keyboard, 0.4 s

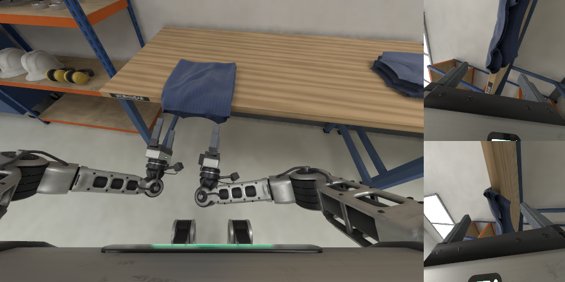R 18 408 318, 17 -35 92, 6 94 35, 110. L -166 408 350, 16 -35 92, 6 94 35, 110. Base. Head 0 54. Camera 1163, 0 81 58, 100 0 0

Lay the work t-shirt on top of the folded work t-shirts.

R> d2 f11 w6 i7 l1 L> f11 w7 i7 l1
